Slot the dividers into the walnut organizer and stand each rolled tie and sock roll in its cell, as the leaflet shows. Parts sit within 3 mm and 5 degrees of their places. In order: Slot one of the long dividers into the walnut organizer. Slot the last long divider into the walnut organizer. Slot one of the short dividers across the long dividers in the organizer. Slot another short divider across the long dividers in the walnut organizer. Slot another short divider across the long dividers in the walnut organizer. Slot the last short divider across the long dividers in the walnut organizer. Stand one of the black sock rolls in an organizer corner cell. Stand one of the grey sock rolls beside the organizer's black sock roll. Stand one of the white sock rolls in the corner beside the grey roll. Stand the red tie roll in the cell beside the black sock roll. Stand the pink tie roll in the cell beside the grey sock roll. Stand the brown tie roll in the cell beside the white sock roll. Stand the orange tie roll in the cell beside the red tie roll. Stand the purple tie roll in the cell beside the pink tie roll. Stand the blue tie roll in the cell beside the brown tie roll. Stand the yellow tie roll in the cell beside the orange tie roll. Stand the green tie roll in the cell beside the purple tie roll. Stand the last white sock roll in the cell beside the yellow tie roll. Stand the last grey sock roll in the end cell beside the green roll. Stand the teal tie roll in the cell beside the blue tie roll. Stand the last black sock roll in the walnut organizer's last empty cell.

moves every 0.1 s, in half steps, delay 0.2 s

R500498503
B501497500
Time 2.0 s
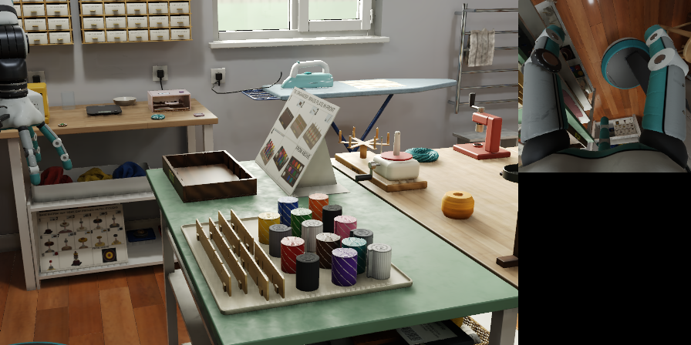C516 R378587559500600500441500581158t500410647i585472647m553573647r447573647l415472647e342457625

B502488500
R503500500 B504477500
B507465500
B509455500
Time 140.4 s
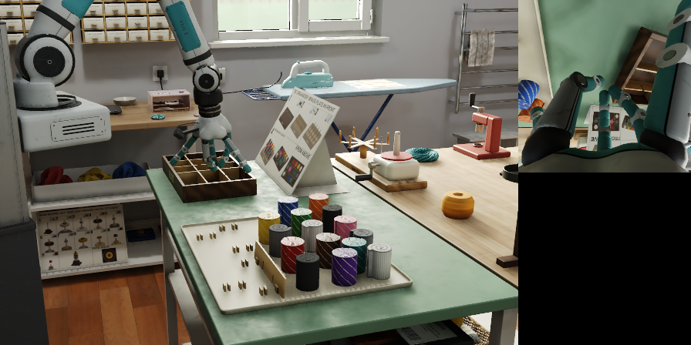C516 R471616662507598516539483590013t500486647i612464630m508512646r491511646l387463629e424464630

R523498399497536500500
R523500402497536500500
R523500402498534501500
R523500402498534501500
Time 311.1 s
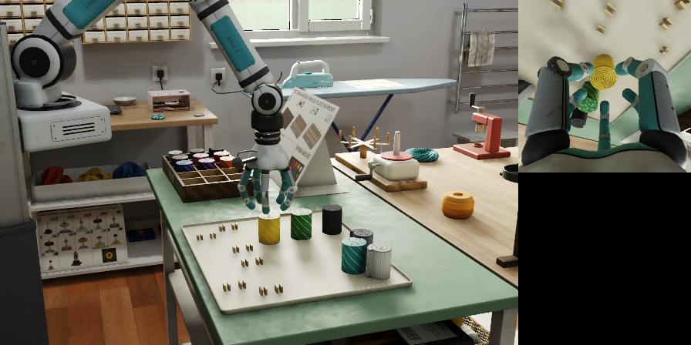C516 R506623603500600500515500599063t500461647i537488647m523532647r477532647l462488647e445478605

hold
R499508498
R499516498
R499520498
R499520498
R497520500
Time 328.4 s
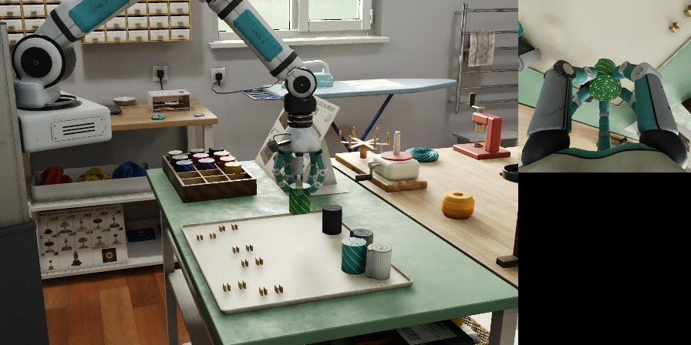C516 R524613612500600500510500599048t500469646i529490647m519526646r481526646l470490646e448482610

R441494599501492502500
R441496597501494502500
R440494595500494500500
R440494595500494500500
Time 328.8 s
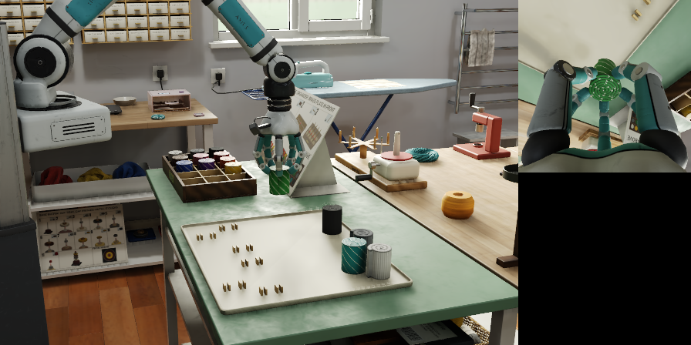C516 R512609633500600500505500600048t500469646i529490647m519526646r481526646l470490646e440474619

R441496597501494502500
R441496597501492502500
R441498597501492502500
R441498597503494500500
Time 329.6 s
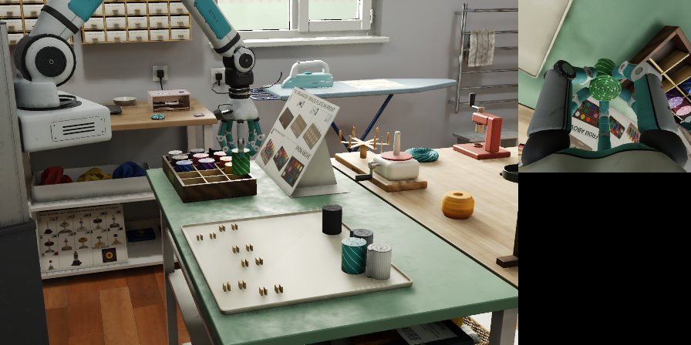C516 R486608675501600500495500600048t500469646i529490647m519526646r481526646l470490646e428470638

R442500594503492500500
R442504591503494500500
R449512579501494502500
R460522564500494500500
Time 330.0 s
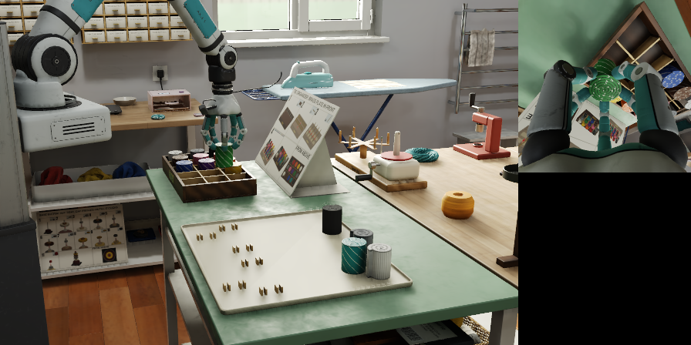C516 R473609696500600499490501599048t500469646i529490647m519526646r481526646l470490646e422471648

R474534543502494499500
R484542526503494500500
R493542510
R498538501
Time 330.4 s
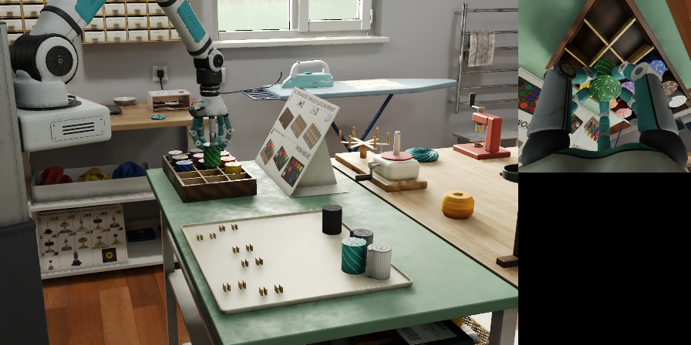C516 R464614711501600499485501599048t500469646i529490647m519526646r481526646l470490646e420476657

R498532497
R498526497
R500514497
hold
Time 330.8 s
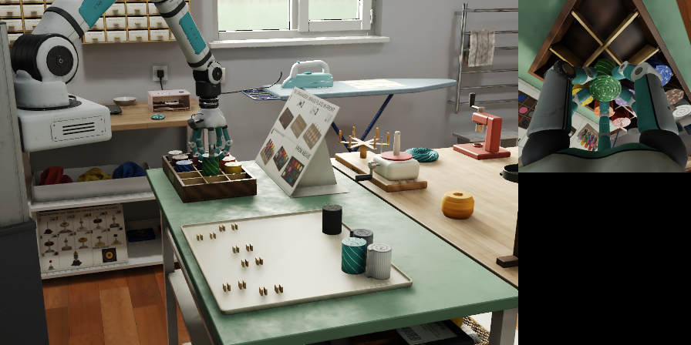C516 R463623712500600500484500599048t500469646i529490647m519526646r481526646l470490646e422481661

R500498497
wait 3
R499498496
R501498494
hold
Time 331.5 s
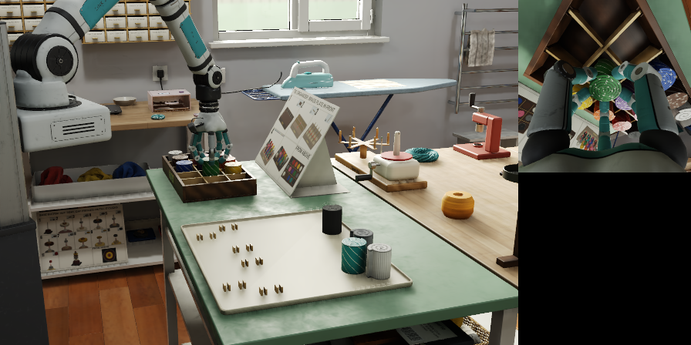C516 R463625712500600500484500599048t500469646i529490647m519526646r481526646l470490646e423483662

hold
hold
R499500498
R499504498
R500508497
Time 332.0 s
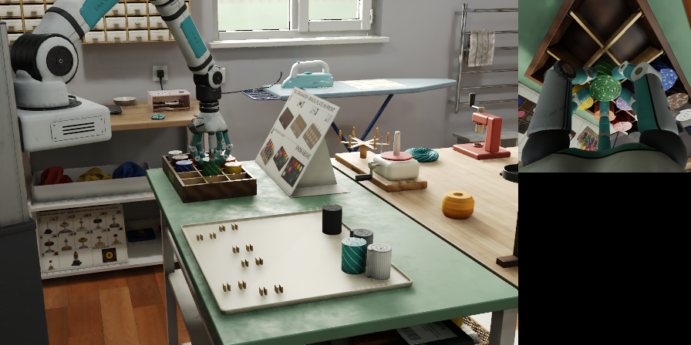C516 R463625712500600500484500599048t500469646i529490647m519526646r481526646l470490646e423483662

R500508497
R500508497
R499508498
R499508498
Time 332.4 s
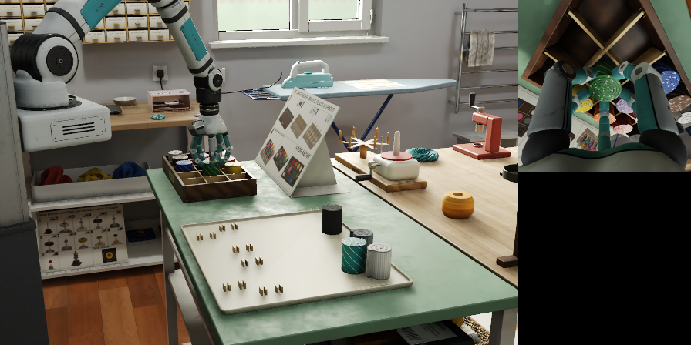C516 R463627712500600500484500599048t500469646i529490647m519526646r481526646l470490646e424484663

R499506498
R500506497i484504493m489489493r510487493l515506493
R500506497
R499506496
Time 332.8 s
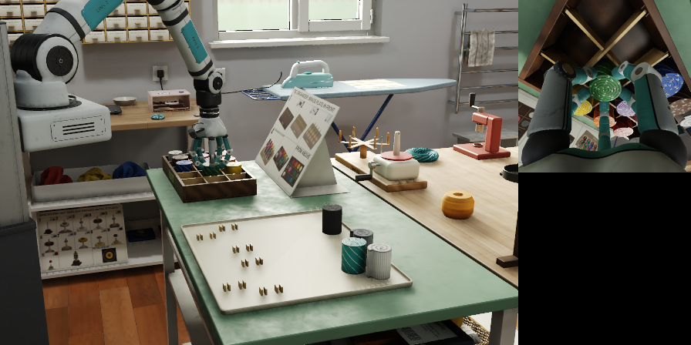C516 R463629712500600500484500599048t500469646i529490647m519526646r481526646l470490646e424485663

R499504496
R500504497
R500504497
R500498497
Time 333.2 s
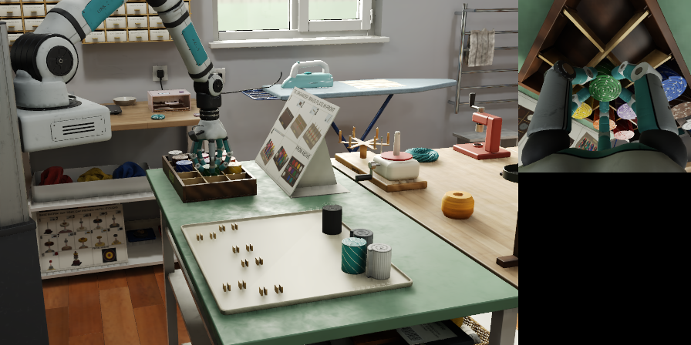C516 R463631712500600500484500599048t500469646i529490647m518526646r481526646l470490646e425486664

hold
R499498498
hold
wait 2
Rt500508497i487504495m491491495r509490495l512505495
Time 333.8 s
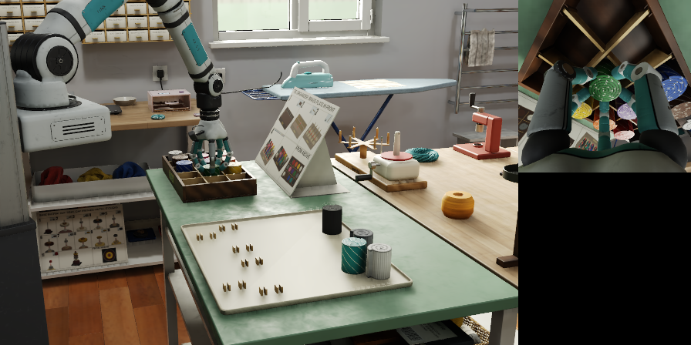C516 R463631712500600500484500599048t500469646i529490647m518526646r481526646l470490646e425487664

Rt500503499i495501498m497496498r503496498l505502498
Rt500499500i501500500m500501500r499500500l499500500
hold
Rt500499500m500501500r500501500
Rt500499500i501500500l499500500
Rt500497500i502499500m501502500r499502500l498499500
Ri503499500m502502500l497499500
Ri502499500l498499500
Ri503499500
Rt500499500
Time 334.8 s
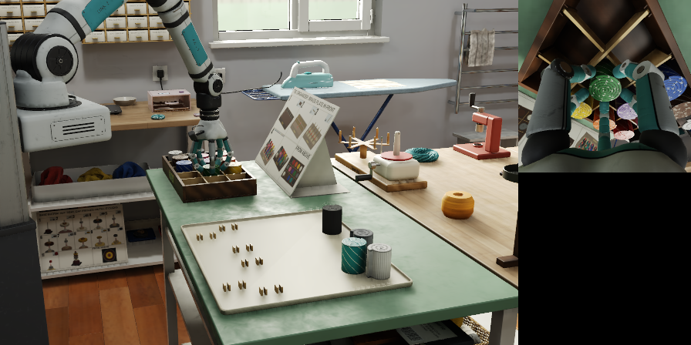C516 R463631712500600500484500599055t500465646i533489647m520529646r479529647l466489647e425486664

Ri501500500r500501500
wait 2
R500480497
R501460494
R512448482
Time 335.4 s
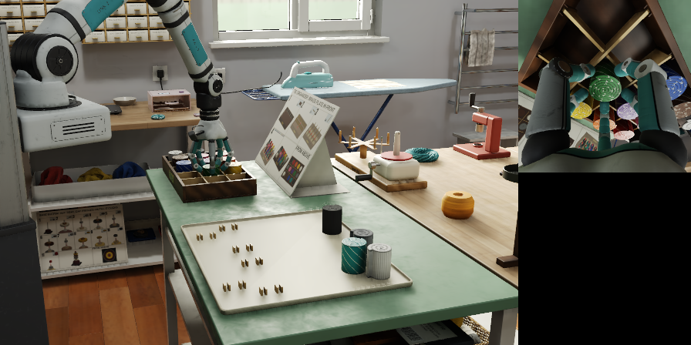C516 R463631712500600500484500599058t500463646i535489647m521530647r478530647l465489647e425486664

R523446464500502500500t500499500i501500500m501501500l499500500
R540456439500504500500
R551472421500506500500
R556486410498508501500
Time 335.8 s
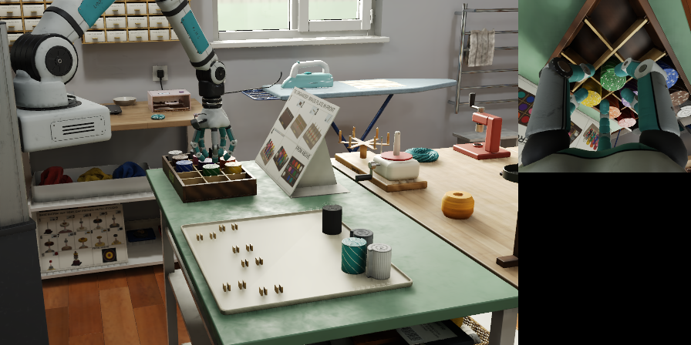C516 R467620707500600501485500599058t500463646i535489647m522530647r478530647l465488647e423480659

R559492408498510501500
R559494408500510500500
R560496409499508498500
R560496409499508498500
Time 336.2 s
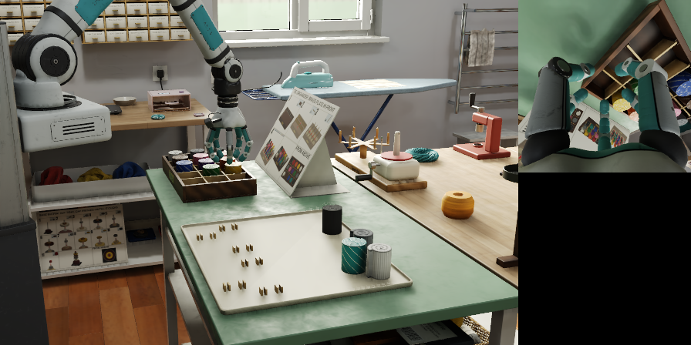C516 R480617688499600500491500600059t500463646i536489647m522531647r478530647l464488647e428476649

R559498408500510500500
R559498408500510500500
R560498409499508498500
R560498409499508498500
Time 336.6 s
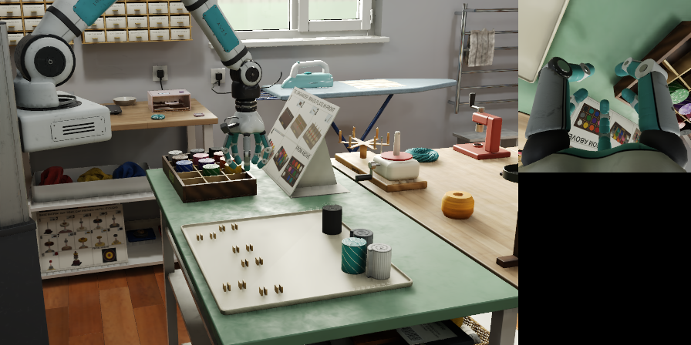C516 R493617669499600501498499600059t500463646i536489647m522531647r478530647l464488647e435476639

R559498408499508498500
R559498408499508498500
R558498409500510500500
R559498411500510500500
